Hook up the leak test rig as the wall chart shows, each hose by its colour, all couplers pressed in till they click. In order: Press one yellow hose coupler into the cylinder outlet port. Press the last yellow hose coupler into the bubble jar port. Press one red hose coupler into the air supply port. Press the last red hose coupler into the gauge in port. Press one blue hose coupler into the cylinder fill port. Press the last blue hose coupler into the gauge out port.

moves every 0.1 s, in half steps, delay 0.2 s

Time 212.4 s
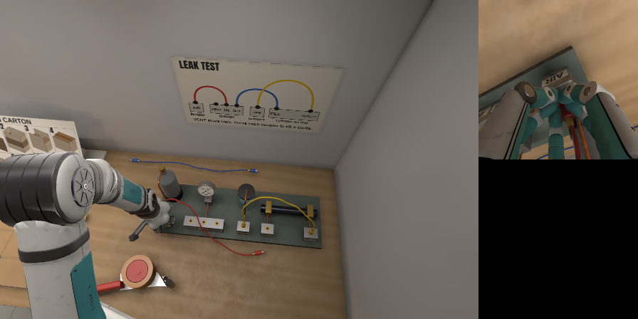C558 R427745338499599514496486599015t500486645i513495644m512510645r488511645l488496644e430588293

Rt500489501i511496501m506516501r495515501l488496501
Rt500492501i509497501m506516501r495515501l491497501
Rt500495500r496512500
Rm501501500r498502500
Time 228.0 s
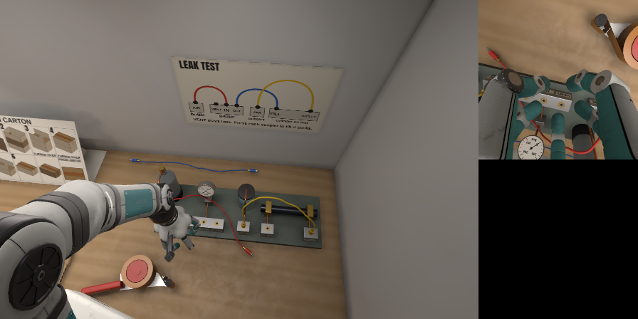C558 R457715313513599491431516571042t500471647i528491647m517524646r483523647l472491646e441567264

R570520485489480482500
R568520485489480484500
R568522487489480484500
R567526489491482484500
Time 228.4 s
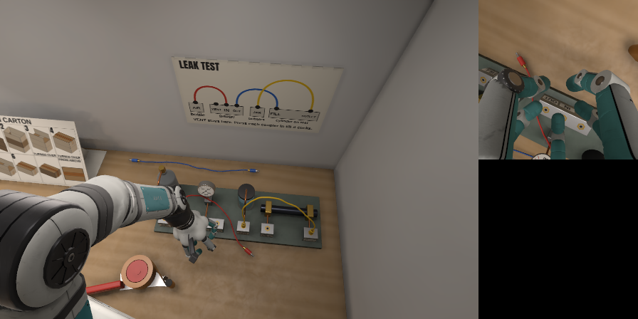C558 R473719310526595486424529558042t500471647i528491647m517524646r483523647l472491646e445571270

R565532490493484486500
R563534490492486488500
R563538492492486488500
R564540494494486489500
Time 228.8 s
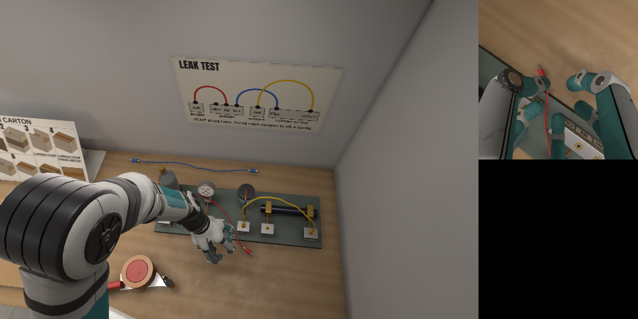C558 R485725308536592484421539547042t500471647i528491647m517524646r483523647l472491646e449575275

R563544500494486489500
R558548503494486489500
R556552507492486488500
R553554508494486489500
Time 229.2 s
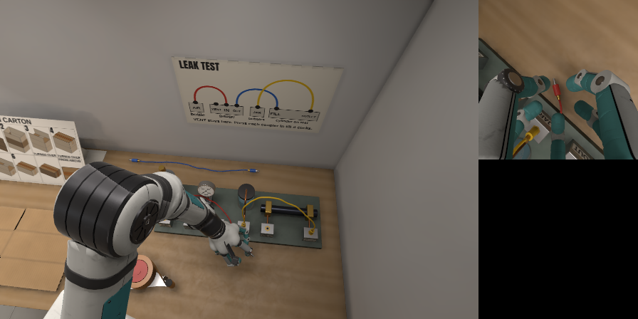C558 R499734307544588482420548536042t500471647i528491647m517524646r483523647l472491646e457583284

R544546507496488491500
R530532504497492493500
R516516501499496496500
hold
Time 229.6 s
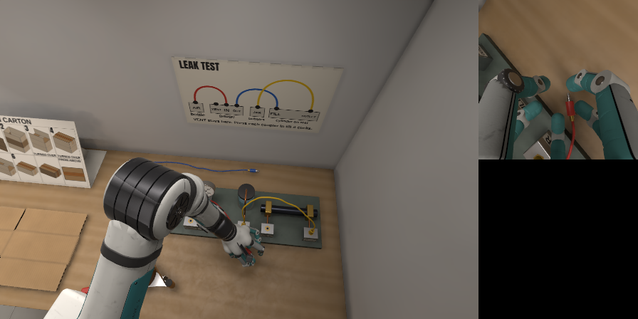C558 R510745309552584482420554526042t500471647i528491647m517524646r483523647l472491646e464594292

hold
hold
R496502497504502499500
R494508497509506498500
